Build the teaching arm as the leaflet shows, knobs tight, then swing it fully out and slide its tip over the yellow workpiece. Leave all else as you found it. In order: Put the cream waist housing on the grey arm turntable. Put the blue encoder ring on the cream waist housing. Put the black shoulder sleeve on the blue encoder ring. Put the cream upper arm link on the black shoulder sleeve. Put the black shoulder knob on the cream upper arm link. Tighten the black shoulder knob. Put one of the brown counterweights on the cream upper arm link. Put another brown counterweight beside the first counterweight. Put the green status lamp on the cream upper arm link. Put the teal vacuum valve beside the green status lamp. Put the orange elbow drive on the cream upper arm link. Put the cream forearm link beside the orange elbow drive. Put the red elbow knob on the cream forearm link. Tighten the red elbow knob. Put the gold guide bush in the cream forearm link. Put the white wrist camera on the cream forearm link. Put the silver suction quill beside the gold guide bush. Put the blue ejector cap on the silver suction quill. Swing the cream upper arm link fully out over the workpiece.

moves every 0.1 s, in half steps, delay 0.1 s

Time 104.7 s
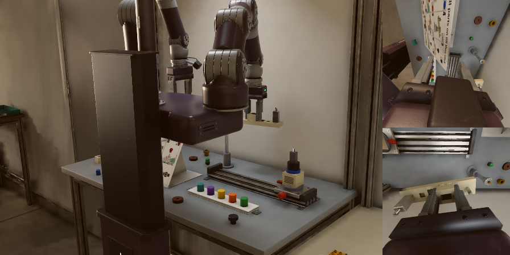C515 R552603667500600500417500555038e536502615 L481583670500600500576500565062e461468637

hold
hold
hold
B501507500
B503518500
B506530500
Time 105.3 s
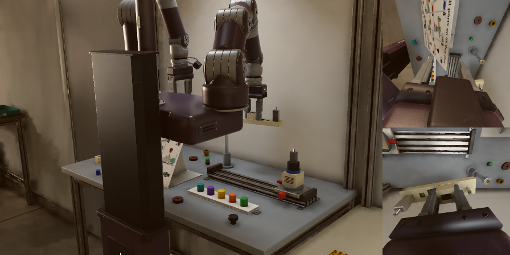C515 R552602668500600500417500555038e535501616 L481583671500600500576500565062e461468638

B508540501
B509549501
B509555501
R497496497 B510558501
B510558500
